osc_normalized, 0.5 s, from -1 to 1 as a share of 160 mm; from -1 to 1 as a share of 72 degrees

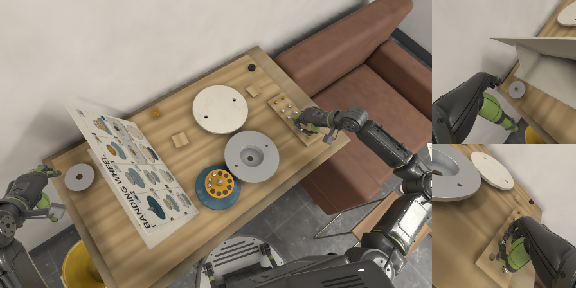R 521 -300 34, 0 0 -100, 87 50 0, 3, tips 19 33 106, 18 58 108, 7 45 63, -10 42 56, -22 41 51. L 450 521 220, 0 -1 -100, -100 9 0, 96, tips 15 12 123, 21 -106 124, 4 -106 125, -13 -107 122, -28 -104 102. Base. Camera 201 222 904, 37 -19 -91, -30 -95 8

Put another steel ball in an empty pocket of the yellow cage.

[-0.173, 0.506, 0.171, 0.003, -0.006, 0.104, 1.00, 0.000, 0.006, -0.006, 0.004, -0.014, -0.008, 0.000, 0.000, 0.000, 0.000, 0.008, -0.002, 0.000, 0.000, 0.000, 0.001, 0.002, -0.001, 0.000, 0.000, 0.000, -1.00, 0.000, 0.000, 0.000, 0.000, 0.000, 0.000, 0.000, 0.000, 0.000, 0.000, 0.000, 0.000, 0.000, 0.000, 0.000, 0.000, 0.000, 0.000]
